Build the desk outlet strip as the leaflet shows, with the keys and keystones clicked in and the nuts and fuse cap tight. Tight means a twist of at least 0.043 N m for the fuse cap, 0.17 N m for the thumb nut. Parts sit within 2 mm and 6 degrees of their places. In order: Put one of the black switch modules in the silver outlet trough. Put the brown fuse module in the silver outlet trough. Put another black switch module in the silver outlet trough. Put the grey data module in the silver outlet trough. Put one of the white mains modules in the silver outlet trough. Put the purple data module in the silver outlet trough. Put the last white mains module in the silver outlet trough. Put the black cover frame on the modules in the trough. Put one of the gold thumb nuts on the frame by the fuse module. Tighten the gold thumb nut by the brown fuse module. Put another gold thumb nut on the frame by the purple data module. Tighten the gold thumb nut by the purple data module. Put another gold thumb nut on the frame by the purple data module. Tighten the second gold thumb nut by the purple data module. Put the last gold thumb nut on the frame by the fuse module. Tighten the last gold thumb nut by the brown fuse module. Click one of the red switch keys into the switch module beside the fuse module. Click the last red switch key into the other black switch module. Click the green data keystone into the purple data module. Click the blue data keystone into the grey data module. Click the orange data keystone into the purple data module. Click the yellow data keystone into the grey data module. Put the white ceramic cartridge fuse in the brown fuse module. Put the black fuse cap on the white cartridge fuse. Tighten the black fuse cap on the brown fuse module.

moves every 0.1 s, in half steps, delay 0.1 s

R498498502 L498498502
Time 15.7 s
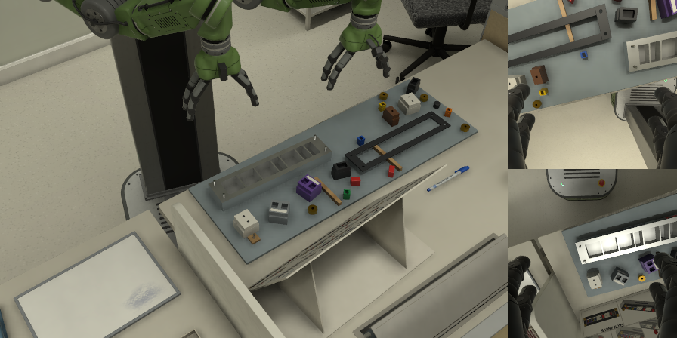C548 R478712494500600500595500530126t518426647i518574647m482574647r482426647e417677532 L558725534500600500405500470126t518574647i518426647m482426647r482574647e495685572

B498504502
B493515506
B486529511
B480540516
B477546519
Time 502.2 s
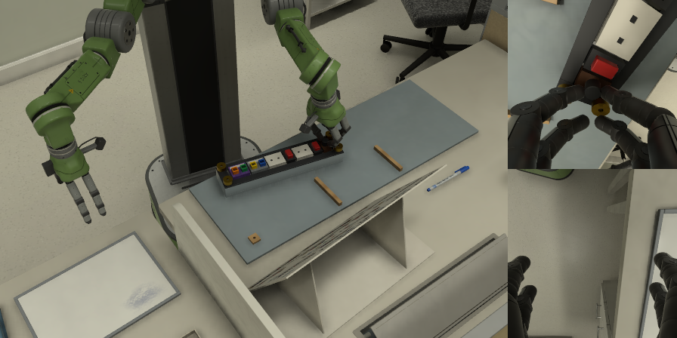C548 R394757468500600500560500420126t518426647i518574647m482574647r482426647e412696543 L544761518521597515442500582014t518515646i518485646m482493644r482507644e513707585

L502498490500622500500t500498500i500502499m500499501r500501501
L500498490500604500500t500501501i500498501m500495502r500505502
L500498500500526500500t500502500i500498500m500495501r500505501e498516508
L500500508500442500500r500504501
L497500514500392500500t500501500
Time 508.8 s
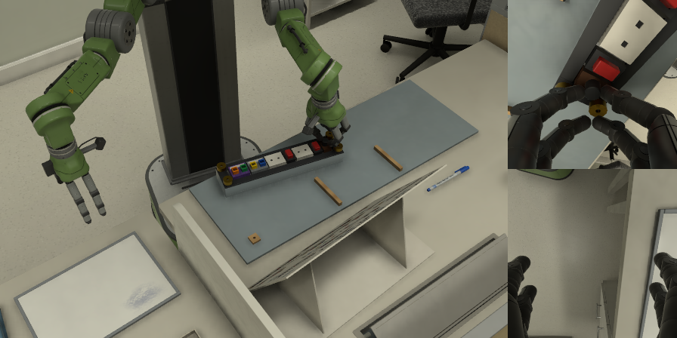C548 R394758468500600500560500420126t518426647i518574647m482574647r482426647e412697543 L544761518518597519428500570013t519514646i518486646m482493644r482506644e514706583

L507498489500620500500t500493497i500510496m500506497r500494497
L503498488500618500500t500498499i500503499m500502499r500498499
L500498490500600500500t500501500i500499500m500499500r500501500
L500498500500526500500t500501500i500499500m500499500r500502500
L500500510500444500500t500501500i500499500m500499500
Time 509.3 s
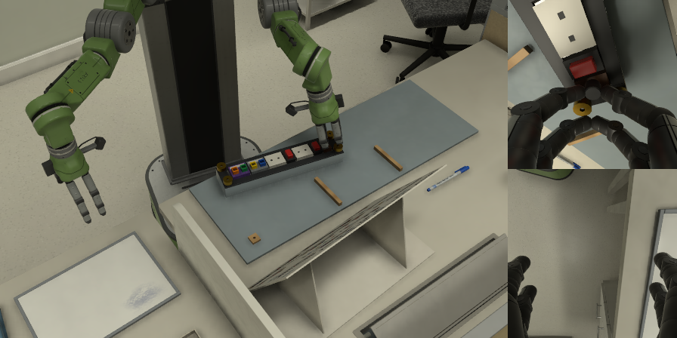C548 R394757468500600500559500420126t518426647i518574647m482574647r482426647e412697543 L545761515526597498509500600015t519516646i518485646m482493644r482506644e512713590

L497500514500394500500m500499500e509478459
L495500513500380500500t499498501i500499501m500495503r500505503e511474453
Re500504500 L495498513500382500500t499498500i500502500m500498502r500502502e509480471
L495498511500398500500t500494498i500508497m500505499r500496499
L499500504500474500500t500491496i500514495m500512495r500488495e505484489
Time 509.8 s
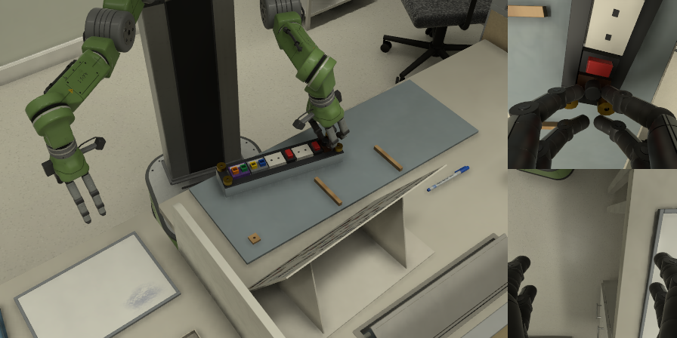C548 R394758468500600500560500420126t518426647i518574647m482574647r482426647e412697543 L544761518519597518430500571016t518516647i518484647m482489646r482510646e514707581

L505498497500556500500t500491496i500514494m500512494r500488494
L506498491500606500500t500489496i500514495m500510496r500490496
L505498489500620500500t500492497i500510496m500507497r500493497
L503498488500618500500t500498499i500503499m500502499r500498499
L502498492498600500500t500501500i500499500m500499500r500501500
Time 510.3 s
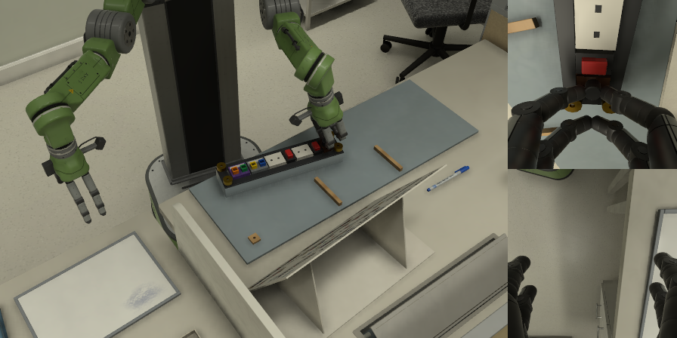C548 R394757468500600500560500420126t518426647i518574647m482574647r482426647e412697543 L545761516526597505482500598013t518515646i518486646m482494644r482506644e512713588

L500498500498526500500t500502500i500499500m500498500r500502500
L500498508500444500500t500502500i500499500m500498500r500502500
L497498512500394500500
L495500513500380500500t500497500i500502500m500495502r500505502
L493500515500382500500t500498499m500499501r500501501
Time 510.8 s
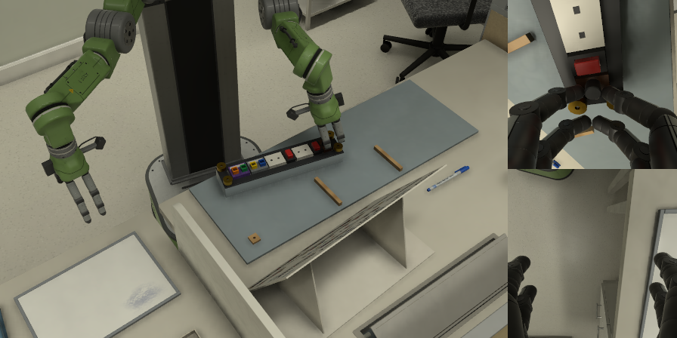C548 R394757468500600500559500420126t518426647i518574647m482574647r482426647e412697543 L545761516525597507473500596018t518517646i518484646m482492644r482508644e513711587

L493498513500400500500t500494498i500508497m500505498r500495498
L499498504500474500500t500491496i500513495m500512495r500488495
L505498497500556500500i500514495m500512495r500488495
L508498494500606500500t500491497i500513495
L506498491500620500500t500493497i500510496m500507497r500493497
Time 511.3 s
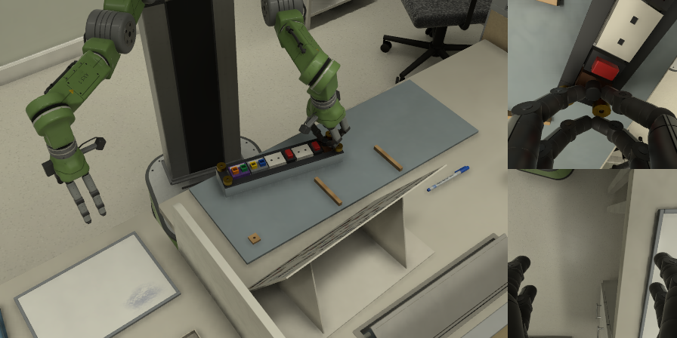C548 R394757468500600500560500420126t518426647i518574647m482574647r482426647e412697543 L544761518522597515443500582013t518515646i518486646m482494644r482506644e513708584

L503498488500620500500t500498499i500503499m500502499r500498499
L502498490500608500500t500501500i500499500m500499500r500501500
L501498494500568500500t500501500i500499500m500498500r500502500
Lt500501500m500499500r500501500
L500500502500504500500
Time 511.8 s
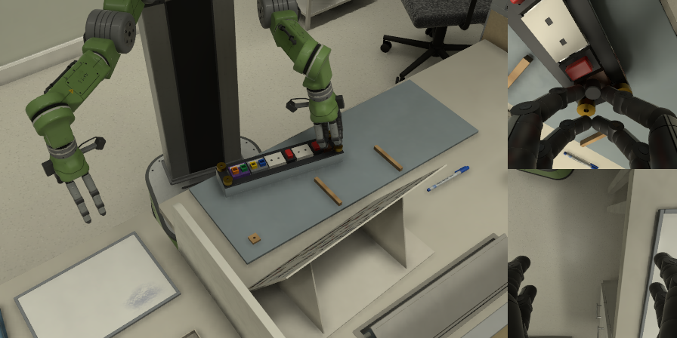C548 R394757468500600500559500420126t518426647i518574647m482574647r482426647e412697543 L545761514526597494522500598016t518516646i518484646m482492644r482507644e512714592

L500500502
L499500504500494500500
L498498508500458500500e504502482
L499498512500416502500i500500499e506494466
L499498514500390500500t500499500
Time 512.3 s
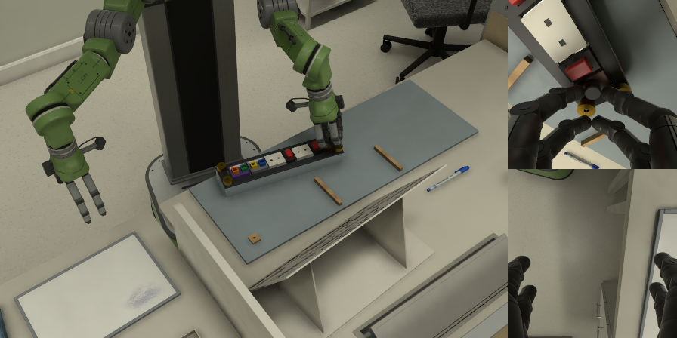C548 R394757468500600500560500420126t518426647i518574647m482574647r482426647e412697543 L545761515526597499503500600017t518517646i518484646m482492644r482508644e512714589

L497498514500380500500i500499500m500495502r500505502
L493500513500382500500t500497501i500498501
L493498511500400500500t500501501m500496502r500504502
L499498504500476500500t500497499i500505499m500504499r500495499
L505498497500556500500t500493497i500511496m500511496r500489496
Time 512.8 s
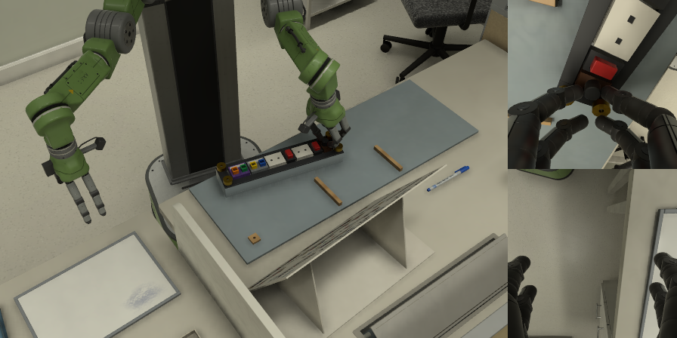C548 R394757468500600500560500420126t518426647i518574647m482574647r482426647e412697543 L544761519516597521422500563018t518516647i518482646m482488646r482512646e514705581

L506500493500606500500t500489496i500516494m500515494r500485494
L506500491498620500500t500493497i500510496m500509496r500492496
L504500491498618500500t500498499i500503499m500499500r500500501
Re500498498 L502498490500600500500t500502500i500498500m500496501r500504501e494536534
L500498498500526500500t500503500i500498500m500495501r500505501
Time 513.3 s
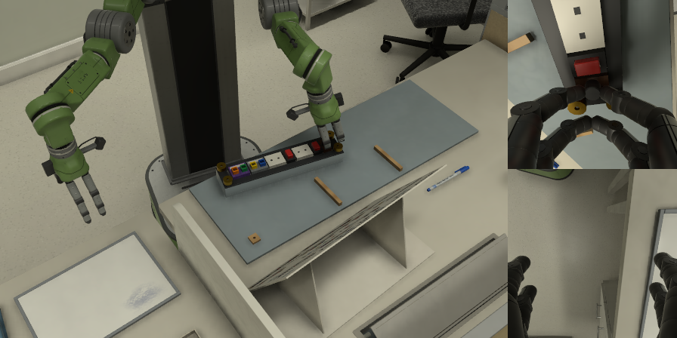C548 R394757468500600500560500420126t518426647i518574647m482574647r482426647e412697543 L545761516526597502493500600013t519514646i518485646m482493644r482506644e512713589

L500500508500444500500i500498500
L497498514500394500500t500501500
L495500513502380500500t500498501i500501501m500498502r500503502
L493498513500382500500t500497501i500503501
L495498511500400500500t500496501i500504501m500499501r500502501
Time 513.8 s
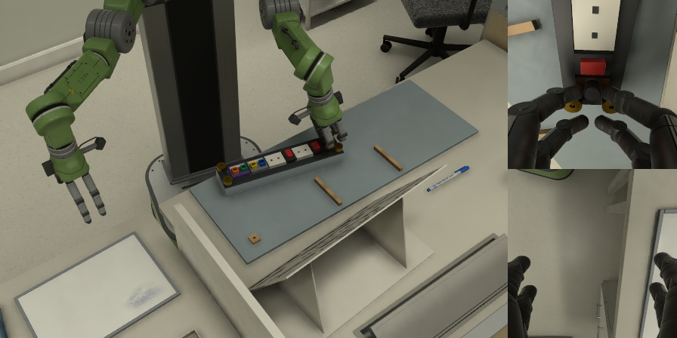C548 R394757468500600500559500420126t518426647i518574647m482574647r482426647e412697543 L544761518521597515444500583018t519516646i518483646m482488646r482512646e514707582

L499498506500474500500t500499499i500502499m500502499r500498499
L505498497500556500500t500495498i500507497m500508497r500492497
L506498493500606500500t500491496i500511495m500512495r500487495
L506498491500620500500t500494498i500508497m500508497r500492497
L505500489498618500500t500499500i500502500m500498501r500502501
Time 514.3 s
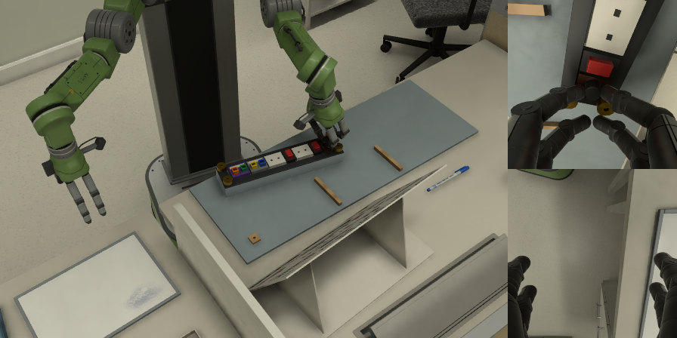C548 R394757468500600500560500420126t518426647i518574647m482574647r482426647e412697543 L545761517524597510462500592013t519514646i518485646m482494644r482506645e513711586

L502500490498600500500t500502501i500499501m500494502r500506502
L502500500500526500500t499503501i500498501m500494502r500507502
L500500508500444500500t499503500i500497500m500494501r500506501
L497500512500394500500e510478457
L495498513500380500500t500496499i500502499m500499500r500501500e511474453
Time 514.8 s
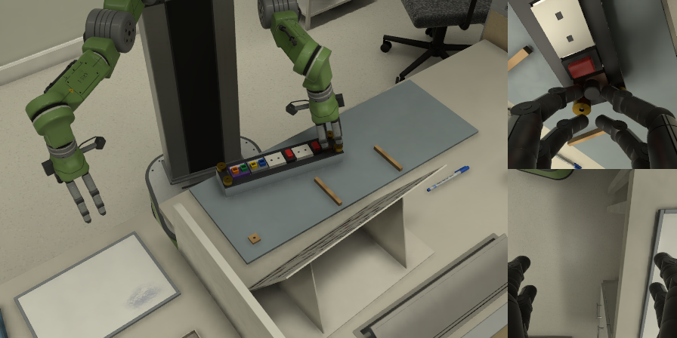C548 R394757468500600500559500420126t518426647i518574647m482574647r482426647e412697543 L545761516525597504484500599019t518518647i518482647m482487646r482513646e513712587

L493498513500382500500t500494498i500507498m500505498r500494498
Re500508500 L493498511500400500500t500497499i500503499m500501500r500499500
L499498506500474500500m500501500r500499500
L506498499500556500500t500494498i500506498m500505498r500495498
L508500494500606500500t500490496i500512495m500511495r500489495
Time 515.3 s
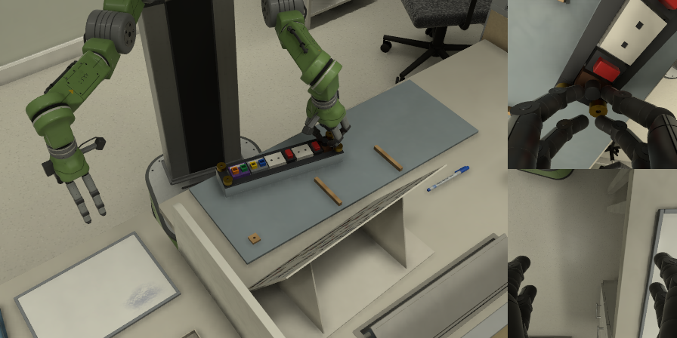C548 R394757468500600500560500420126t518426647i518574647m482574647r482426647e412697543 L544761518517597520424500565016t518516647i518484646m482488646r482511646e514706581

L506500491500620500500t500492497i500511496m500509496r500491496
L503498488500620500500t500499499i500503499m500499500r500501500
L500498490500600500500t500502500i500499500m500494502r500506502
L502498498500524500500t499503500i500498500m500493502r500507502
L502500509500444500500i500498500m500495502r500505502
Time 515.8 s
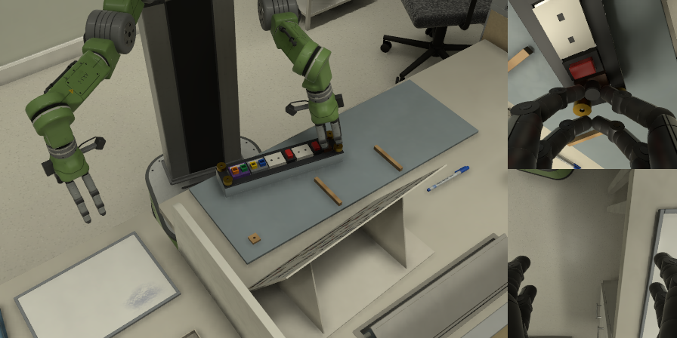C548 R394757468500600500560500420126t518426647i518574647m482574647r482426647e412697543 L545761515525597497513500599016t519516646i518484646m482491644r482509645e512715590

L497500512500396500500
L495500513500382500500t500498500i500502500
L493498513500382498500t501496501i500504501m500500501
L493496513500400498500e512470466
L499498506500474500500t500499500i500502500m500502500r500498500e504498491
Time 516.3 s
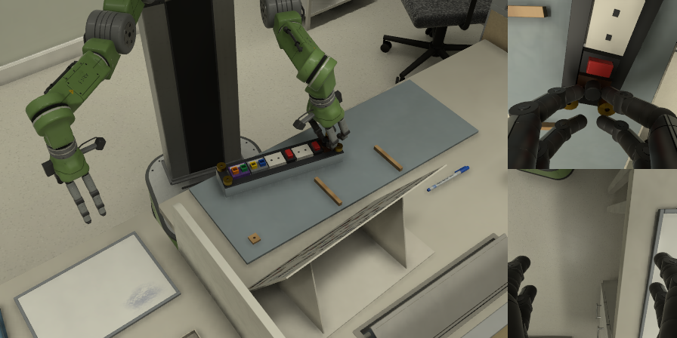C548 R394757468500600500560500420126t518426647i518574647m482574647r482426647e412697543 L544761518519596519430500571016t518516647i518484647m482487646r482513646e514706581

L506500499500554502500t500496497i500508496m500507497r500492497
L508500494500606502500t500492496i500513494m500512495r500487495
L507498489498620500500t500494497i500509496m500508496r500492496
L503498488498618500500t500498500i500502500m500499501r500502501
L500498490500602500500t500501501i500498501m500494502r500507502
